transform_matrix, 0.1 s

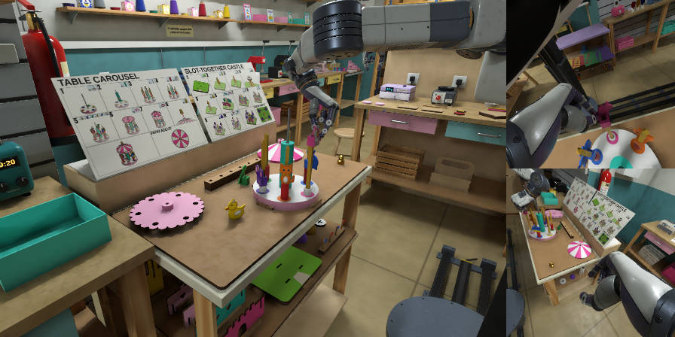R 652 -161 363, -33 20 -92, 51 86 1, 21, tips 15 22 124, 15 72 125, 6 43 74, -10 41 66, -21 39 59. L 356 417 226, -19 29 -94, 89 45 -5, 0, tips 15 -41 124, 16 -55 125, 6 -45 62, -10 -43 56, -22 -42 51. Base. Camera -256 1022 471, 78 -49 -39, -53 -85 0
right matrix: -0.799 0.506 -0.326 0.652 0.463 0.863 0.204 -0.161 0.384 0.013 -0.923 0.363; gripper: 0.021; thumb: 0.015 0.022 0.124; index: 0.015 0.072 0.125; middle: 0.006 0.043 0.074; ring: -0.010 0.041 0.066; little: -0.021 0.039 0.059
left matrix: -0.408 0.892 -0.195 0.356 0.846 0.450 0.286 0.417 0.343 -0.048 -0.938 0.226; gripper: 0.000; thumb: 0.015 -0.041 0.124; index: 0.016 -0.055 0.125; middle: 0.006 -0.045 0.062; ring: -0.010 -0.043 0.056; little: -0.022 -0.042 0.051
base: 0.000 0.000 0.000

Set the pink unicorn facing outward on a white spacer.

right matrix: -0.799 0.506 -0.325 0.652 0.463 0.863 0.204 -0.161 0.384 0.013 -0.923 0.363; thumb: 0.015 0.021 0.124; middle: 0.006 0.044 0.074; little: -0.022 0.039 0.059
left matrix: -0.409 0.892 -0.194 0.356 0.846 0.450 0.286 0.417 0.342 -0.048 -0.938 0.219; thumb: 0.018 -0.054 0.119; index: 0.018 -0.042 0.120; ring: -0.010 -0.044 0.055; little: -0.021 -0.041 0.051
